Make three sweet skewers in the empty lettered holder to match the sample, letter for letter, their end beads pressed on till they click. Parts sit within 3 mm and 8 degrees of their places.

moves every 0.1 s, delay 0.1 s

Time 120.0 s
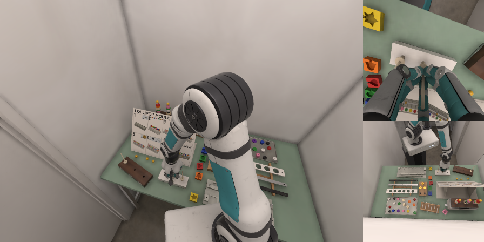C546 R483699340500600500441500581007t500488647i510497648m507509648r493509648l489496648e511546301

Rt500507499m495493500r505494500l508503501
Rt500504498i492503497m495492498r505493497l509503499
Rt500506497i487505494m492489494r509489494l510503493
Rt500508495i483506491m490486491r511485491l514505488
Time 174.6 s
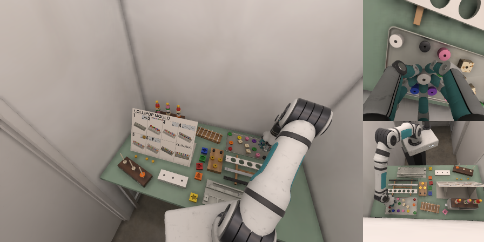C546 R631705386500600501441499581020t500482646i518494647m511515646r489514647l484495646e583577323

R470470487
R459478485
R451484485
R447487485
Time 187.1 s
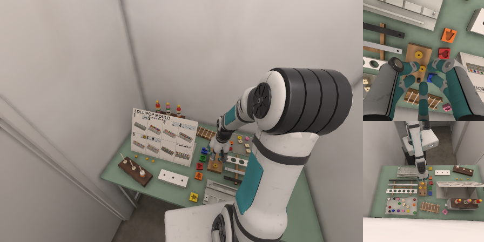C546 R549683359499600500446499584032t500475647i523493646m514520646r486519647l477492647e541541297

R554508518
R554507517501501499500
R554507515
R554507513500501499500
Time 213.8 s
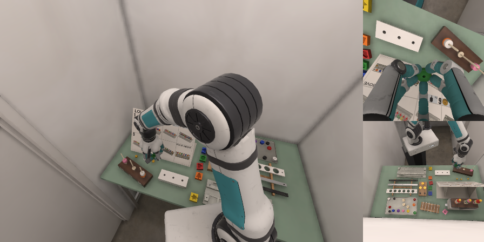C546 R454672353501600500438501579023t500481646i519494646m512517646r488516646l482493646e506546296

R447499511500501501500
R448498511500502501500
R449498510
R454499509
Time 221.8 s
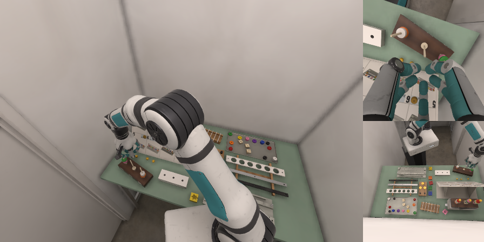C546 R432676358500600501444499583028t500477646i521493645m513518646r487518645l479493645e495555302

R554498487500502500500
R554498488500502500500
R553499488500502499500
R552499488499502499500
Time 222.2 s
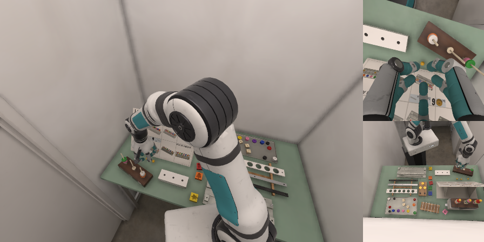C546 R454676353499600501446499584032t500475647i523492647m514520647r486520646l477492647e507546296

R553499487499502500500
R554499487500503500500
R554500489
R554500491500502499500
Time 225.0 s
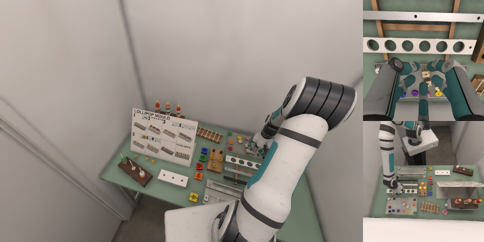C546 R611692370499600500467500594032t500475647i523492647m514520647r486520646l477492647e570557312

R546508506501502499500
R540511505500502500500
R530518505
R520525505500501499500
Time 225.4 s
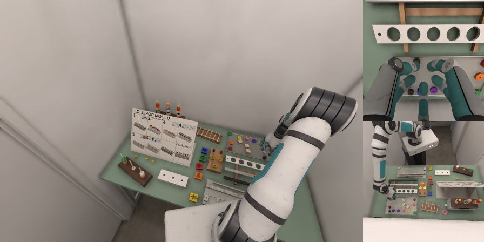C546 R628698373499600500469500595032t500475647i523492647m514520647r486520646l477492647e580566316

R511527504
R505526502
R501523500
R500519500
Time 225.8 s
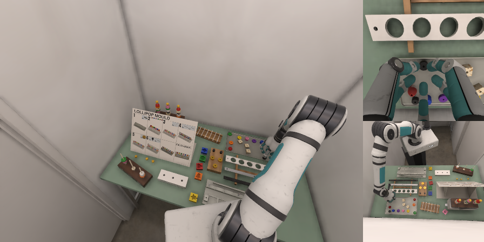C546 R632710374500600500469500595032t500475647i523492647m514520647r486520646l477492647e585575320

R499515499
R499512499
R499508500
R499505499
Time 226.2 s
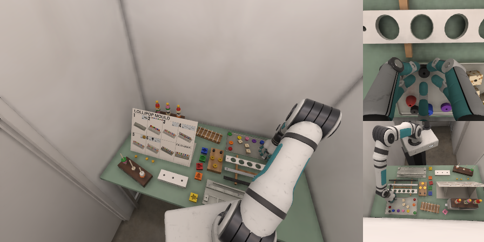C546 R632716375500600500469500595032t500475647i523492647m514520647r486520646l477492647e586578322

R499502499
hold
hold
R500500500
R500500501i501500500
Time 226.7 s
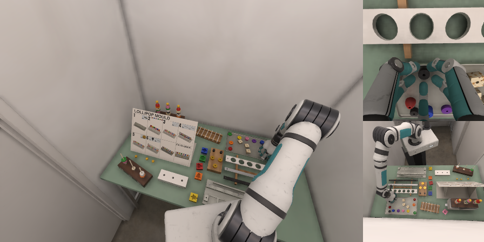C546 R632716375500600500469500595032t500476647i523492647m514520647r486520646l477492647e586579322

R500500502
R500501502
R500501502
R500501502
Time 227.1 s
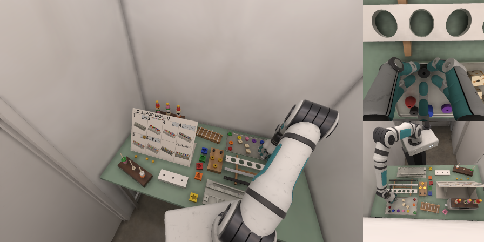C546 R632716376500600500469500595032t500475647i523492646m514520647r486520646l477492647e586580323

R500502502
R500503502
R500503502
R500502501
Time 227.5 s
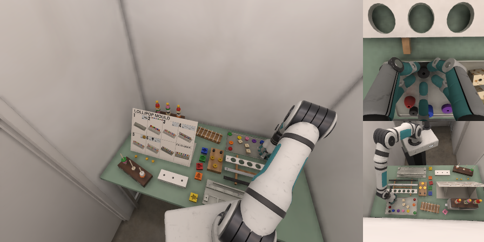C546 R632718377500600500469500595032t500476647i523493646m514520647r486520646l477492647e587581323

hold
hold
Rt500502500i499500500m499499500r501499500l501501500
Rt500505500i495501500m497496500r503496500l504502500
hold
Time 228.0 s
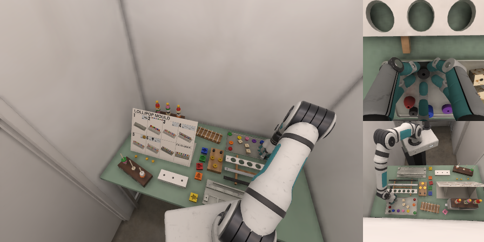C546 R633718377500600500469500595031t500476647i523493647m514519647r486519646l478492646e587581324

Rt500505500m497496500r503496500l505502500
Rt500505500i495502500m497496500r503496500l505502500
Rt500505500i495502500m497496500r503496500l505502500
Rt500499500i498501500m500500499r500499500l505502500
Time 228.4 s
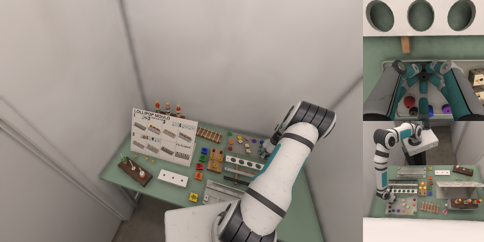C546 R633718378500600500469500595021t500482647i518494647m511515647r489515647l482494647e587581324

Rt500504498i495502497m496495497r503495497l505502497
Rt500508495i489503493m493490493r507491493l511503493
Rt500512494i485505491m490486491r510487491l515505491
R499497499t500511494l514504491
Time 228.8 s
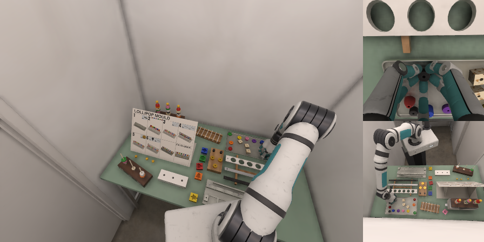C546 R633718377500600500469500595019t500483646i517494646m511515646r490514646l484495646e587581324

R499493499r509488492
R500486499
R499480498
R497474496
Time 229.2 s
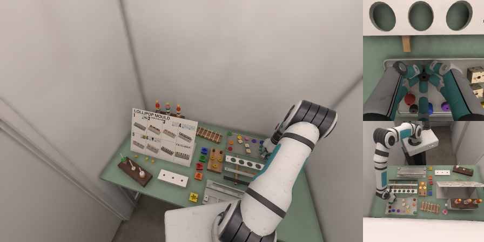C546 R633714377500600500469500595018t500483646i517495646m510515646r490514646l485495646e585578322

R494469494500499500500
R487466491500498500500
R478466489500498500500
R464472490500498500500
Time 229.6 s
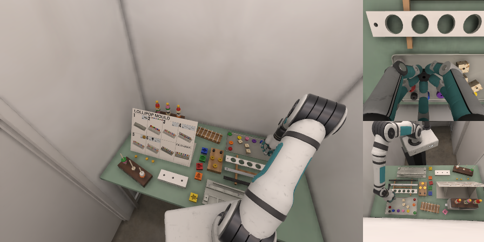C546 R629701375500600500468500595018t500483646i517495646m510515646r490514646l485495646e579567317

R453480491500497500500i485504492l513505493
R448486491
R447487491500498501500
R447488491500497501500
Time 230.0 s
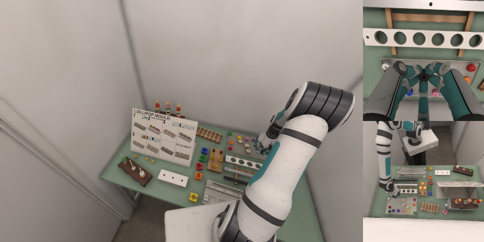C546 R609693371501600501465500594018t500483646i517494646m510514646r490514646l484495646e568555312

R446489490
R446489490500498501500
R447488490500497501500
R447488491500497500500
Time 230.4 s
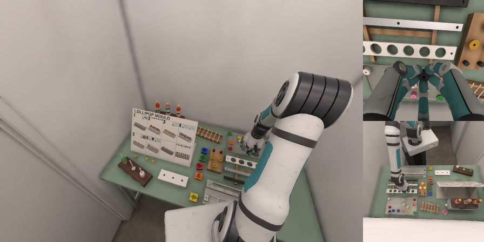C546 R586689368500600501461499592018t500483646i517494646m510514646r490514646l484495646e556548307

R447489491
R447490490499498501500
R448490488499497501500
R448489487500497501500
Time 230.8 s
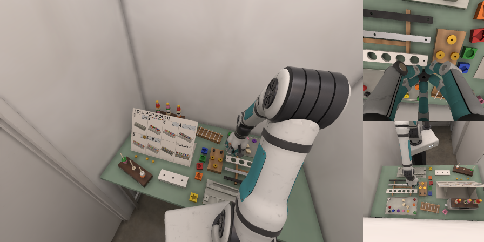C546 R563684364501600500458500591018t500483646i517494646m510514646r490514646l484495646e545542300

R448489486500497501500
R449489485
R449489484500498501500m492487492r509489493
R450490482500497501500
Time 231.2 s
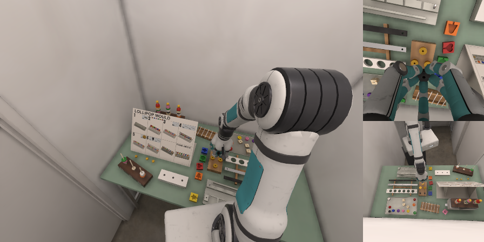C546 R541680358501600500455500589018t500483646i517494646m510514646r490514646l484495646e537539292

R450490481500497501500
R450490481500498501500
R450491482500498501500
R449492483499497501500
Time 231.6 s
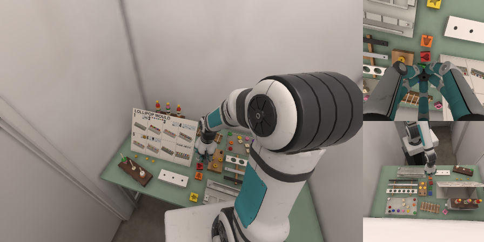C546 R519676351501600501452500588018t500483646i517494646m511514646r490514646l484495646e532537284

R448492485
R448493487500498502500
R448494489500497502500
R447495492499497501500
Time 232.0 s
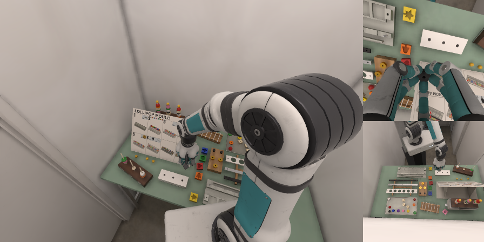C546 R497673345501600501449499586018t500483646i517494646m511514646r490514646l484495646e527536282

R446496494499498501500
R446497496500498501500
R447498497500497501500
R447499499500497501500
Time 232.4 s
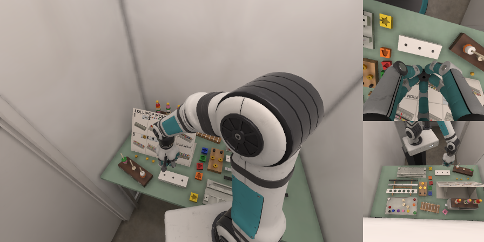C546 R474672342501600501446500584018t500483646i517494646m511514646r490514646l484495646e519539286

R447499499500498501500
R452499499500498501500
R458499499500498501500
R467499499
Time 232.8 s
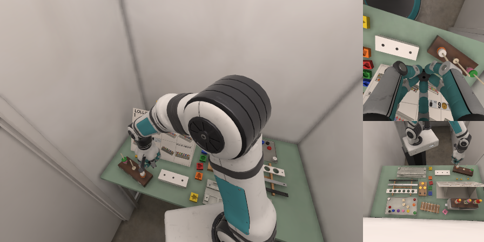C546 R452672342501600501443500582018t500483646i517494646m511514646r490514646l484495646e508543290

R474499499500499501500i485505491r509489492l513503493
R483499499
R490499499500499501500
R496499499
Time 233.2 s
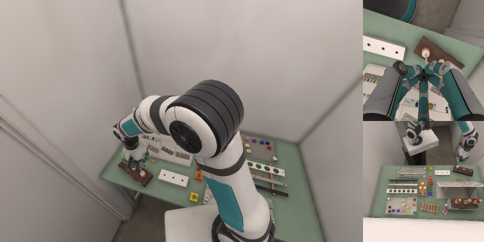C546 R442672342500600501442500581018t500483646i517494646m511514646r490514646l484495646e504545291

hold
hold
hold
R501501499
R502504499
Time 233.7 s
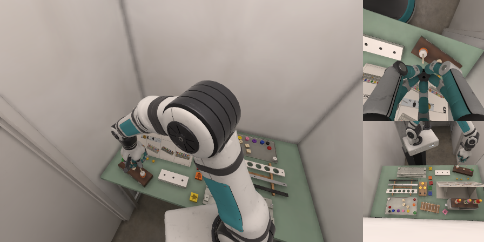C546 R441672342500600501441499581018t500483646i517494646m511514646r490514646l484495646e503546292

R502509498
R502512497
R502513497
R502513498
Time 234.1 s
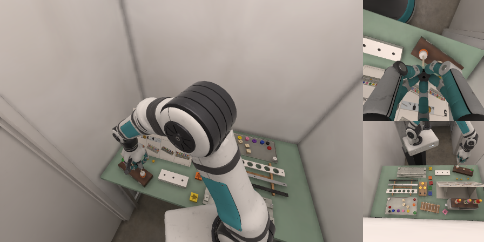C546 R441676341500600501441499581018t500483646i517494646m511514646r490514646l485495646e501547293

R502511499
R501509499
R501507499
R502505499
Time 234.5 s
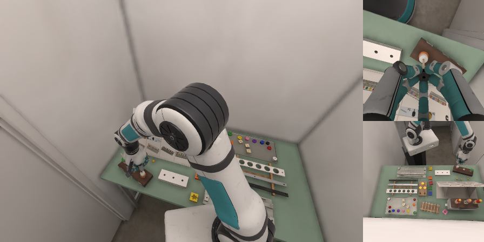C546 R441681341500600501441500581018t500483646i517494646m511514646r490514646l485495646e499549295

R502503500
R501502500
hold
hold
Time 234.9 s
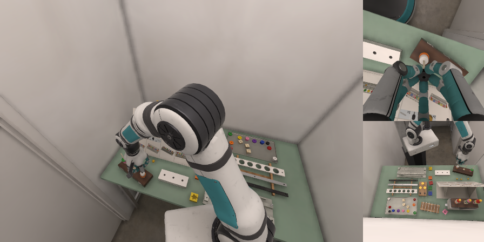C546 R441683341500600501441500581018t500483646i517494646m511514646r490514646l485495646e499549295

hold
R501501499
R501504499t501510495i486506491r508489492l513504493
R501509499
R502514499
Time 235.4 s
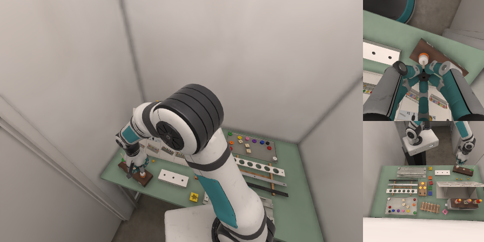C546 R441684341500600501441499581018t500483646i517494646m511514646r490513646l484495646e498550296

R502517500
R501517500
R501515499
R501512499
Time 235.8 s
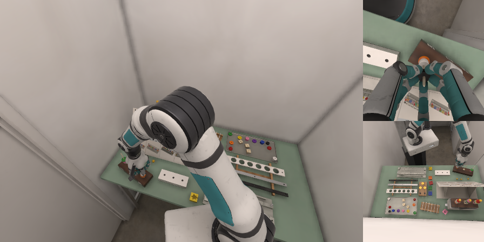C546 R441692341500600501441500581018t500483646i517495646m511514646r490513646l484495646e494553299

R502510499
R501508499
R501505499
R501502499
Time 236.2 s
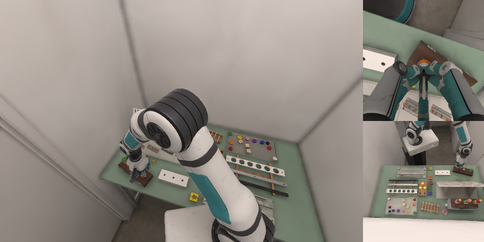C546 R441696341500600501441500581018t500483646i517495646m511514646r490513646l484495646e492555300

hold
hold
hold
Rt500505497i493503496m496493496r505495496l506503496
Rt500501500i499500500m500499500r500499500l501500500
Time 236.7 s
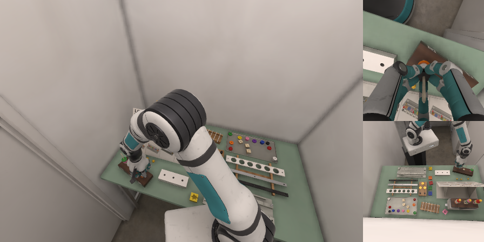C546 R441697341500600501441499581018t500483646i517495646m511514646r490514646l484495646e492555300

Rt500499500i501500500m500501500r500501500l499500500
R501500499t500499500m500501500
Rt500499499i501500499m500500499r500500499l499500499
Rm501501499r499501499
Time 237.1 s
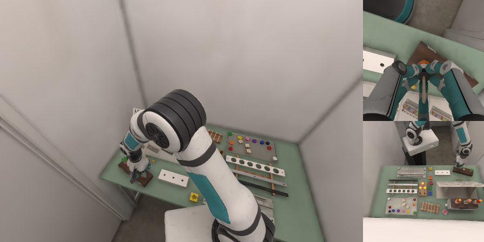C546 R441697341500600501441499581022t500481646i519494646m512516647r489515646l483494646e492555300

Rt500495500i504498500m503504500r497504500l495498500
Rt500491500i508497500m506508500r494508500l491497500
hold
Rm503504500
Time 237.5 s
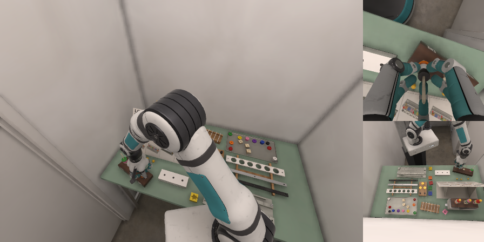C546 R441697341500600501441499581036t500474646i525492646m516522646r485521646l476492646e492555300

Ri502499501l497499501
Rr500501501
R501496500r500500501
R501493499
R502487499
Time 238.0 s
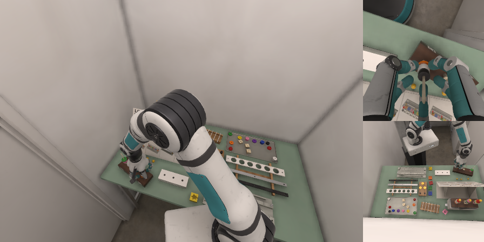C546 R441696341500600501441499581040t500472646i527491647m517523646r483523647l473491647e493555300

R502479499
R501471499
R501464499
R501465500
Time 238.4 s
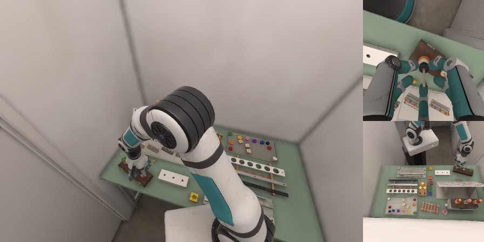C546 R441687341500600501441499581040t500472646i527491647m517523646r483523647l473491647e498550296

R500473500
R500484500
R501493499
hold
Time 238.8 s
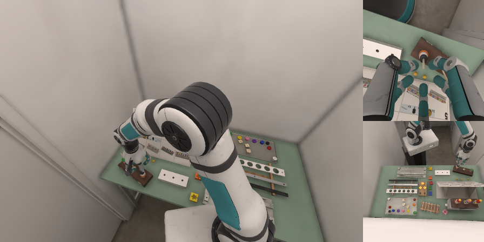C546 R441677342500600501441499581040t500472646i527491647m517523646r483523647l473491647e501547293

hold
hold
R505499499
R511499499
R519498499
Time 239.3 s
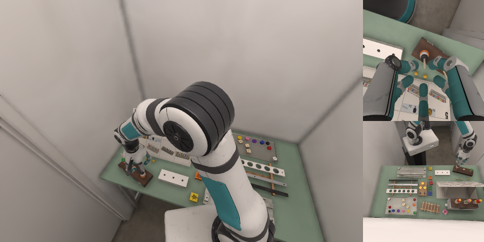C546 R443677341500600501441500581040t500472646i527491647m517523646r483523647l473491647e503546293

R525498500
R534498500
R542499500
R549499500
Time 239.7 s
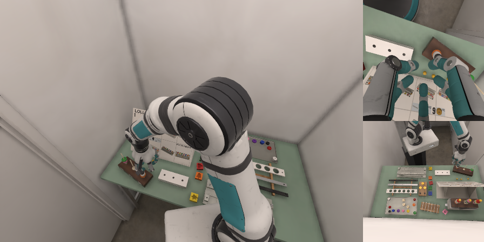C546 R457677342500600501441499581040t500472646i527491647m517523646r483523647l473491647e510543291

R554498500
R555498500500501499500
R555498501
R554500502
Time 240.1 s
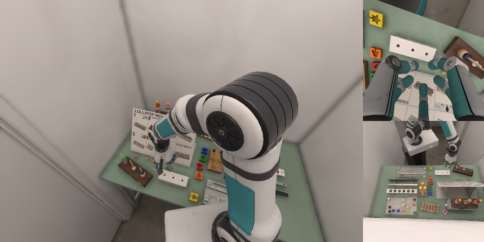C546 R479676342500600500442499581040t500472646i527491647m517523646r483523647l473491647e521539286

R553501504
R552502507
R552502509
R553503512500501500500
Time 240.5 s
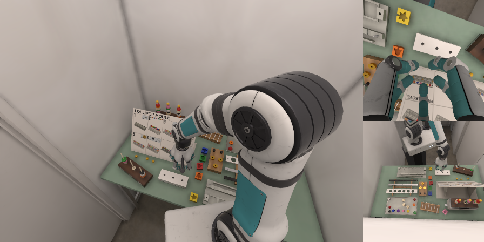C546 R501677345500600500442499581040t500472646i527491647m517523646r483523647l473491647e528537284

R553504514
R553505515
R552506516
R551506519
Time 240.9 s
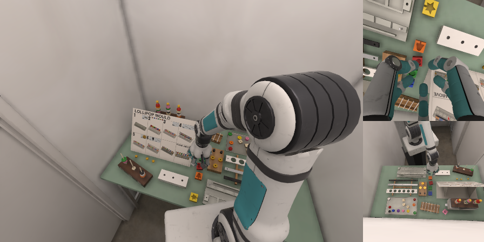C546 R523680351499600500443499582040t500472646i527491647m517523646r483523647l473491647e533537288

R550506521
R550507522
R550507523
R549508523
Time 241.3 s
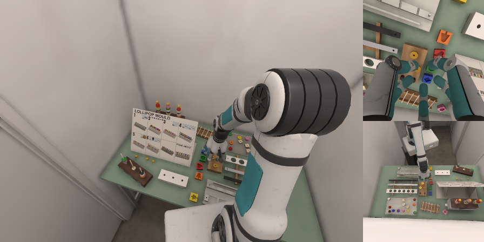C546 R544683359499600500443499582040t500472646i527491647m517523646r483523647l473491647e540540296

R548508524501501499500
R548508525
R548508525
R547509526500500499500
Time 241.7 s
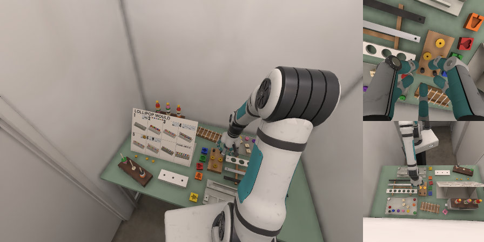C546 R565686370499600500443499582040t500472646i527491647m517523646r483523647l473491647e548546306

R545510527
R545510527
R545509527
R544508526501501499500
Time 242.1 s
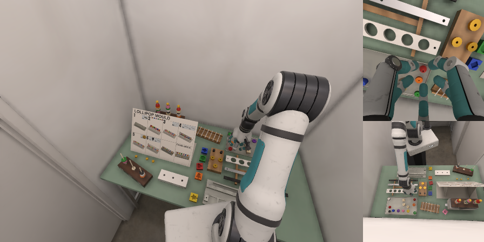C546 R584691381499600500443500582040t500472646i527491647m517523646r483523647l473491647e558555316

R541508525
R538509523
R535509522
R530513519
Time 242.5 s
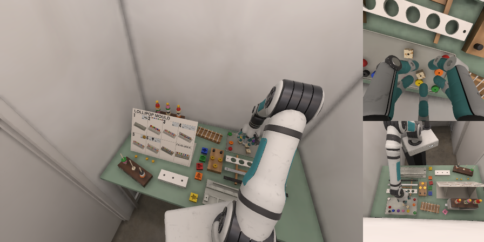C546 R601695392499600500444499583040t500472646i527491647m517523646r483523647l473491647e567565324

R523517515
R515521509
R508522505
R503522502
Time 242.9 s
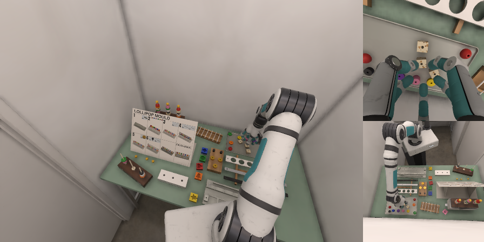C546 R608704397499600500444499583040t500472646i527491647m517523646r483523647l473491647e572574329

R501519501
R500515500
R500511500
R499508499
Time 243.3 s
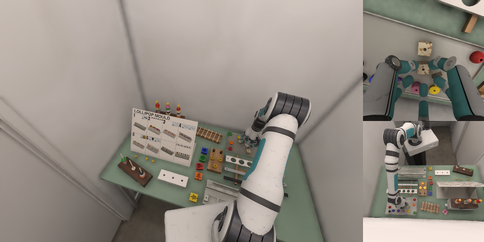C546 R609711397500600501444499583040t500472646i527491647m517523646r483523647l473491647e573579331

R499504499
R499501499
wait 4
R498499499
hold
